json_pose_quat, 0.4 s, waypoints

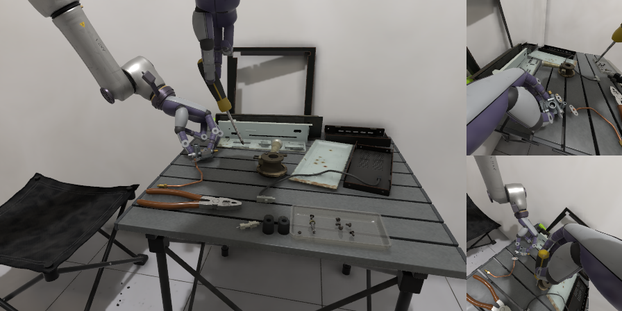R 542 -50 223, -1 1 -100, 73 68 0, 24, tips 15 31 137, 25 74 137, 5 68 139, -11 28 80. L 602 62 23, -30 -55 -78, -88 48 0, 31, tips 17 -29 136, 24 -73 137, 5 -79 138, -11 -28 70. Camera 145 -487 320, 66 63 -40, 69 -72 -1
{"right": {"position": [0.542, -0.050, 0.223], "rotation": [0.009, -0.400, -0.916, -0.003], "gripper": 0.024, "thumb": [0.015, 0.031, 0.137], "index": [0.025, 0.074, 0.137], "middle": [0.005, 0.068, 0.139], "ring": [-0.011, 0.028, 0.080]}, "left": {"position": [0.602, 0.062, 0.023], "rotation": [0.285, 0.482, -0.811, 0.168], "gripper": 0.031, "thumb": [0.017, -0.029, 0.136], "index": [0.024, -0.073, 0.137], "middle": [0.005, -0.079, 0.138], "ring": [-0.011, -0.028, 0.070]}}

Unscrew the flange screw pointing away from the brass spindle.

{"right": {"position": [0.547, -0.046, 0.224], "rotation": [0.016, -0.431, -0.902, -0.005], "gripper": 0.009, "thumb": [0.015, 0.034, 0.137], "index": [0.025, 0.075, 0.138], "middle": [0.005, 0.064, 0.137], "ring": [-0.011, 0.029, 0.081]}, "left": {"position": [0.599, 0.061, 0.018], "rotation": [0.285, 0.482, -0.812, 0.166], "gripper": 0.015, "thumb": [0.012, -0.047, 0.131], "index": [0.025, -0.069, 0.136], "middle": [0.005, -0.062, 0.131], "ring": [-0.011, -0.028, 0.071]}}
